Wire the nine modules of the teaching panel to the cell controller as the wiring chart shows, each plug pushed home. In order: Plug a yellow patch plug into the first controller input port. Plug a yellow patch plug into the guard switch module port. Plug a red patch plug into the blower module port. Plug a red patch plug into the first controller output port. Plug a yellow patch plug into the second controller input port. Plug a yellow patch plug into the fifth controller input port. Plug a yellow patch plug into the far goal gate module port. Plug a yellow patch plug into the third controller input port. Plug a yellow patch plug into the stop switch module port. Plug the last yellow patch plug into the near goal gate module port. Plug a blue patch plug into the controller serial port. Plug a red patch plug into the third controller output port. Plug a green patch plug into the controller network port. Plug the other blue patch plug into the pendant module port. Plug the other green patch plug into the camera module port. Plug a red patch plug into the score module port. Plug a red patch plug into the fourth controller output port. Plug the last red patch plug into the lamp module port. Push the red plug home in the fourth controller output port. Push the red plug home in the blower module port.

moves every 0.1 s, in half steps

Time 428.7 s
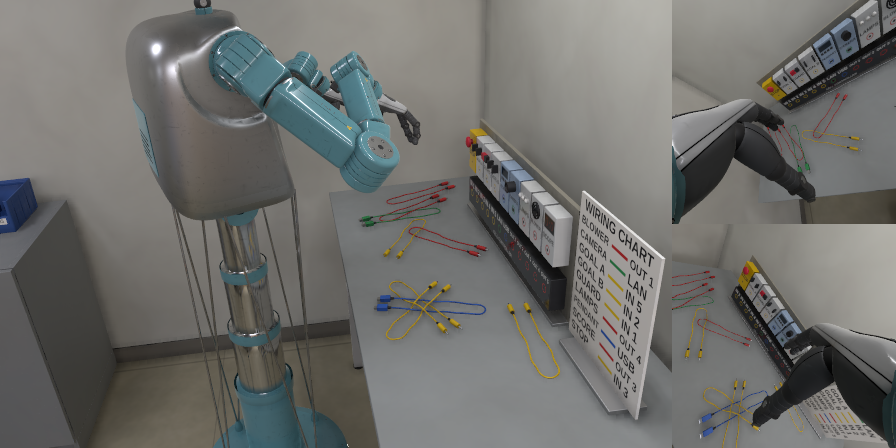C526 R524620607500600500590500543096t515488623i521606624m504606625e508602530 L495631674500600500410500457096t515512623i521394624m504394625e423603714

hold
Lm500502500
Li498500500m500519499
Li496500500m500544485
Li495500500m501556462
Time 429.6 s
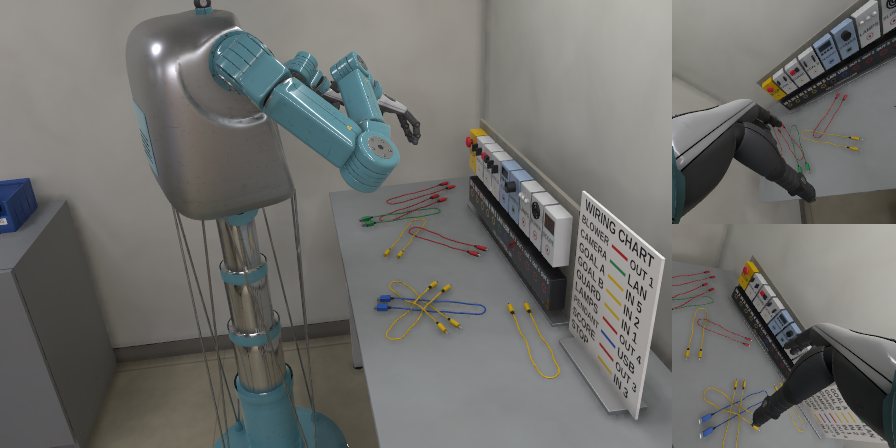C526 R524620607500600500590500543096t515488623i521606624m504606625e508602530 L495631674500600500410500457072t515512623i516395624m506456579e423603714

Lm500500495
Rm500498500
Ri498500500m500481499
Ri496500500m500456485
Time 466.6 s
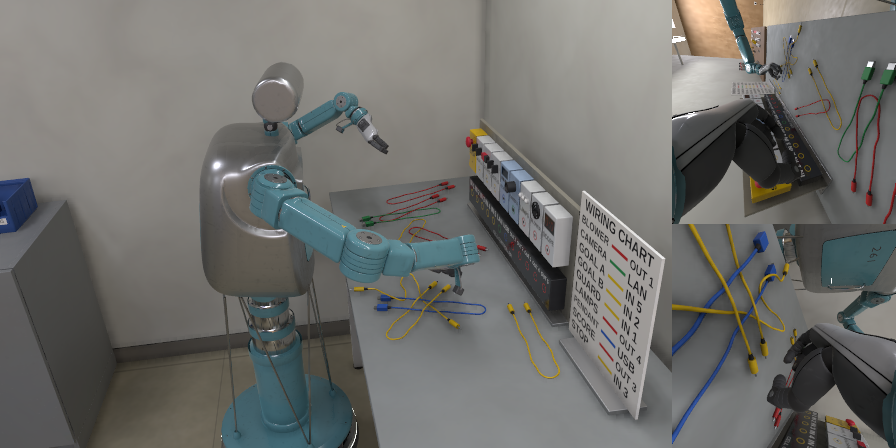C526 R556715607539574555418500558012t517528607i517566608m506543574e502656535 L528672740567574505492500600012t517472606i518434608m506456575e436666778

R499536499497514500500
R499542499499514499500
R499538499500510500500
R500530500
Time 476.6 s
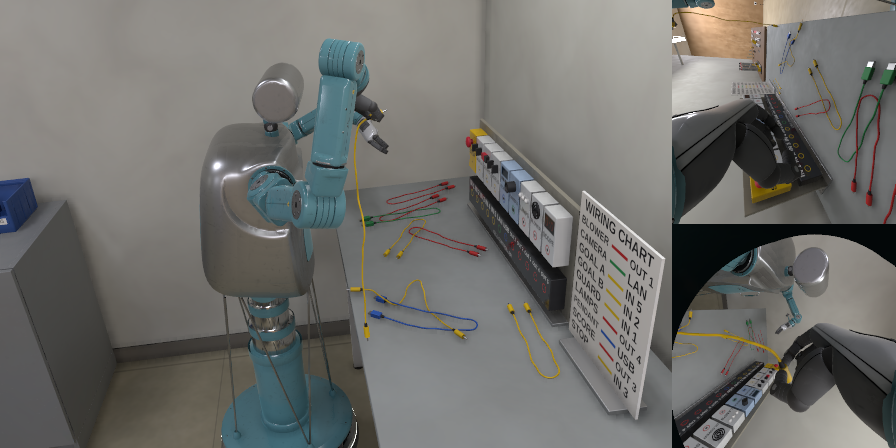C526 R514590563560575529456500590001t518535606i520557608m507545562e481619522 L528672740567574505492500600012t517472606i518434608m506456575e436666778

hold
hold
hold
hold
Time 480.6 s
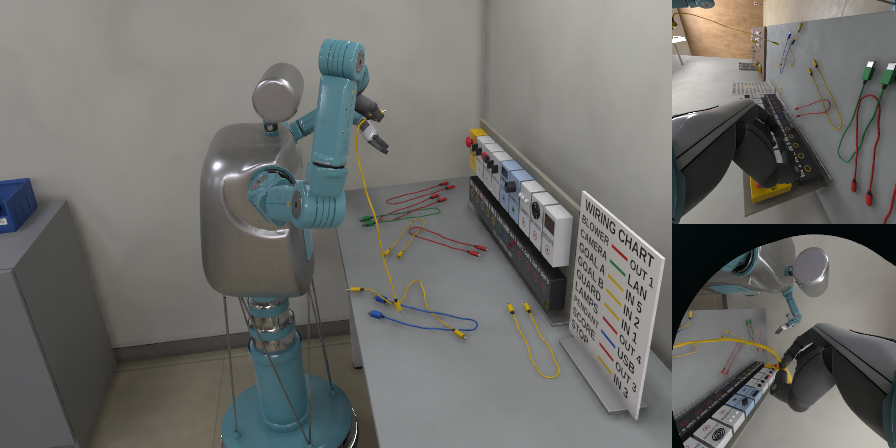C526 R514590563560575529456500590001t518535606i520557608m507545562e481619522 L528672740567574505492500600012t517472606i518434608m506456575e436666778

Rt502513494i502485489
hold
hold
hold
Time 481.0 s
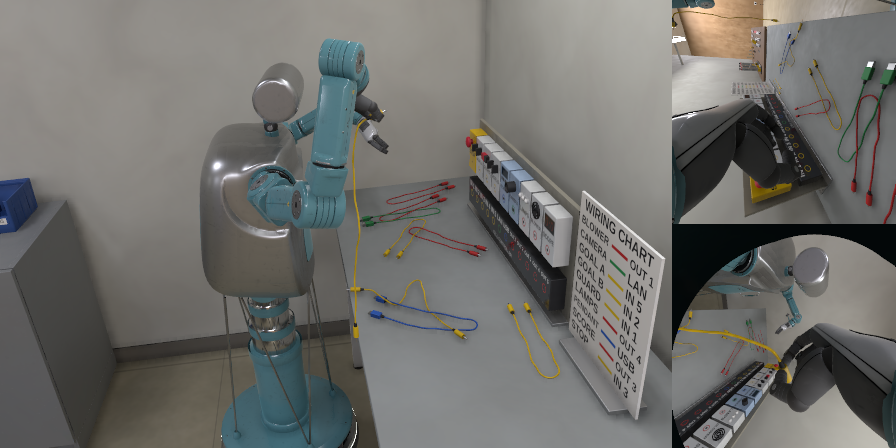C526 R514590563560575529456500590001t518535606i520556608m507545562e481619522 L528672740567574505492500600012t517472606i518434608m506456575e436666778

hold
hold
hold
hold
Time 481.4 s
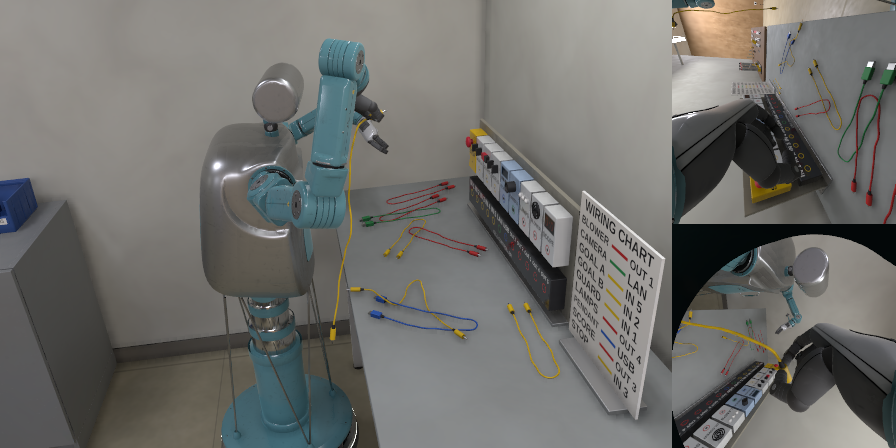C526 R514590563560575529456500590001t518535606i520556608m507545562e481619522 L528672740567574505492500600012t517472606i518434608m506456575e436666778

hold
hold
hold
hold
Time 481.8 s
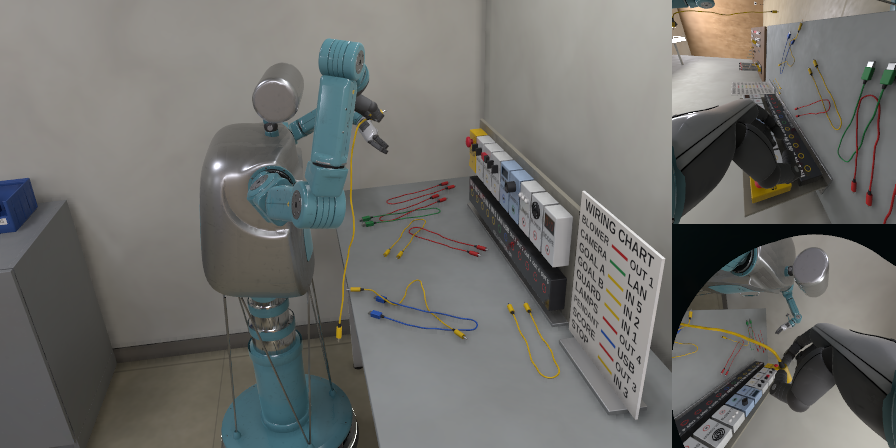C526 R514590563560575529456500590001t518535606i520556608m507545562e481619522 L528672740567574505492500600012t517472606i518434608m506456575e436666778

hold
hold
hold
hold
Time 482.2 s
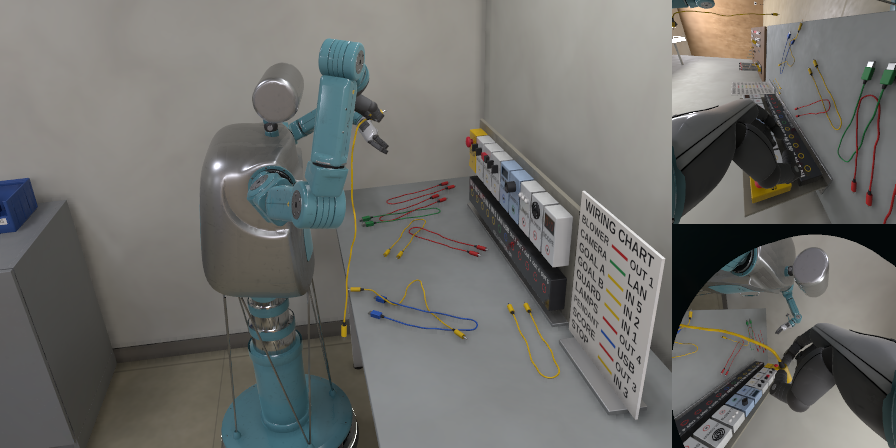C526 R514590563560575529456500590001t518535606i520556608m507545562e481619522 L528672740567574505492500600012t517472606i518434608m506456575e436666778

hold
hold
hold
hold
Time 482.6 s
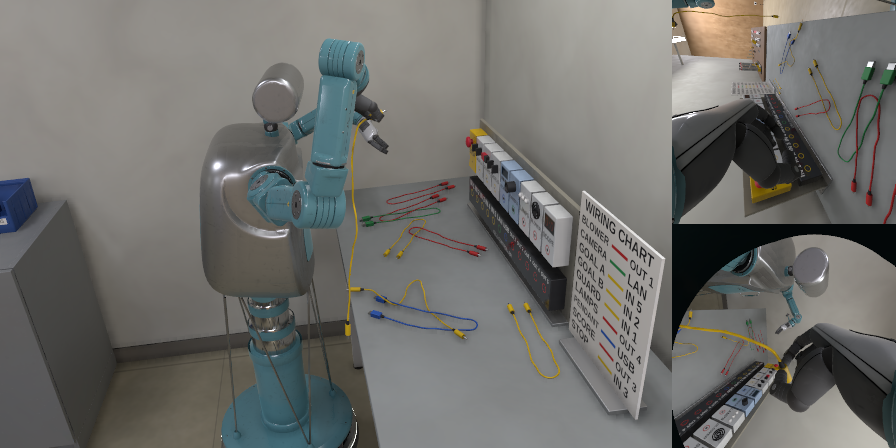C526 R514590563560575529456500590001t518535606i520556608m507545562e481619522 L528672740567574505492500600012t517472606i518434608m506456575e436666778

hold
hold
hold
hold
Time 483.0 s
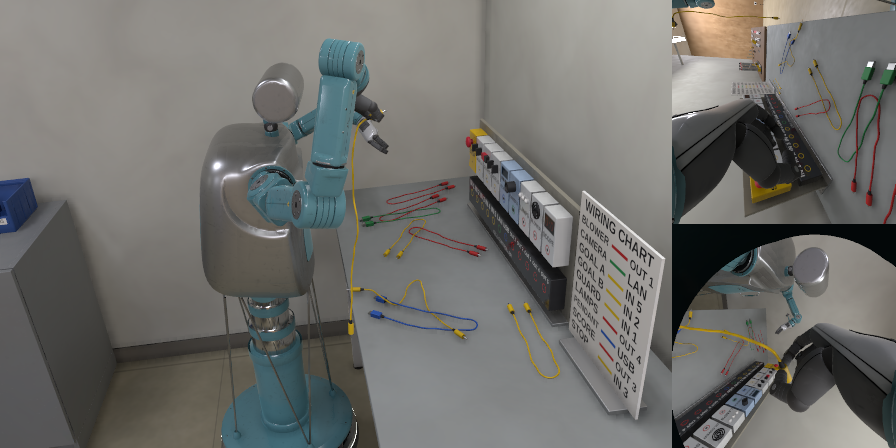C526 R514590563560575529456500590001t518535606i520556608m507545562e481619522 L528672740567574505492500600012t517472606i518434608m506456575e436666778

hold
hold
hold
hold
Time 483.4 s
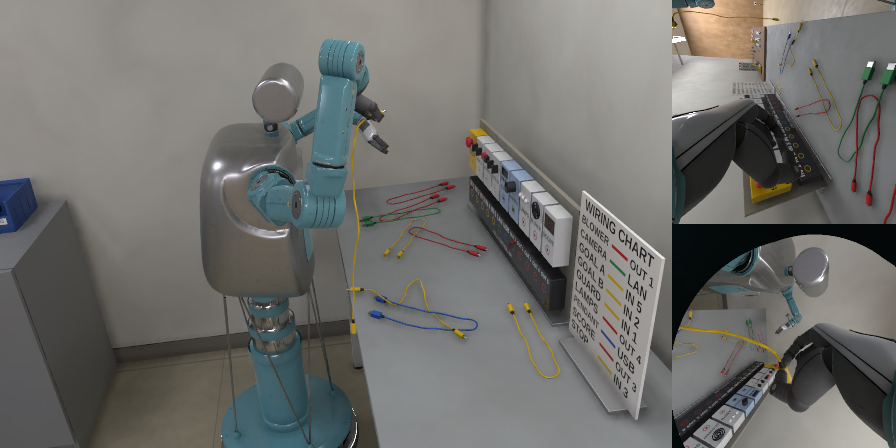C526 R514590563560575529456500590001t518535606i520556608m507545562e481619522 L528672740567574505492500600012t517472606i518434608m506456575e436666778

hold
hold
hold
hold
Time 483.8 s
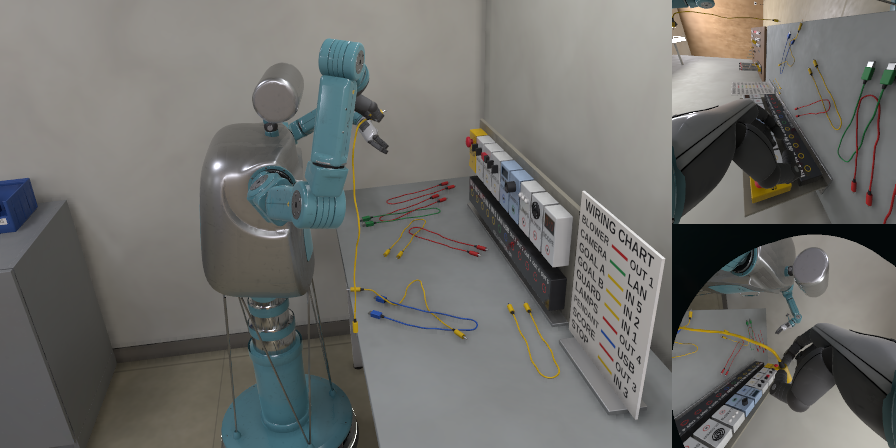C526 R514590563560575529456500590001t518535606i520556608m507545562e481619522 L528672740567574505492500600012t517472606i518434608m506456575e436666778

hold
hold
hold
hold
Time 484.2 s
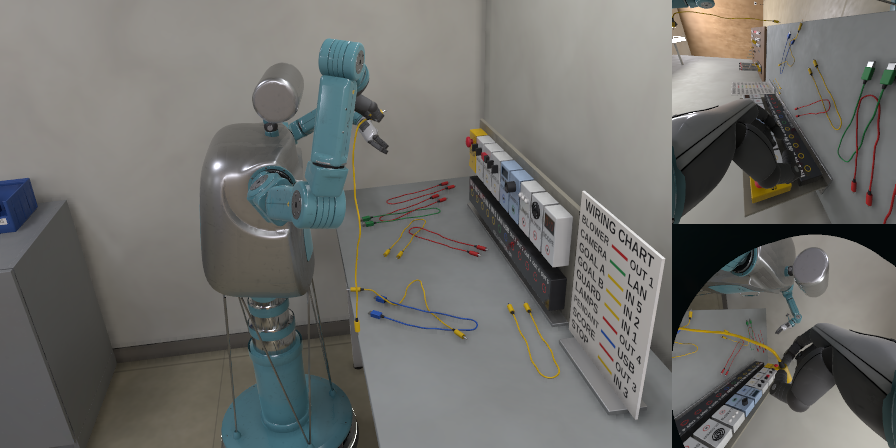C526 R514590563560575529456500590001t518535606i520556608m507545562e481619522 L528672740567574505492500600012t517472606i518434608m506456575e436666778

hold
hold
hold
hold
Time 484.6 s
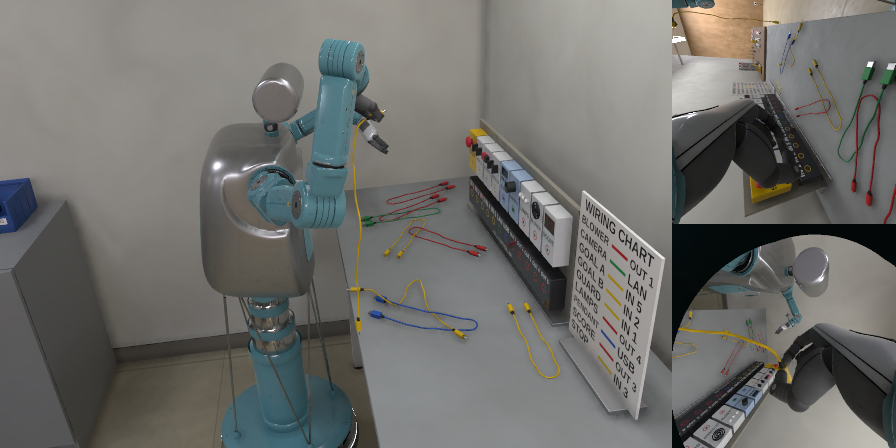C526 R514590563560575529456500590001t518535606i520556608m507545562e481619522 L528672740567574505492500600012t517472606i518434608m506456575e436666778

hold
hold
hold
hold
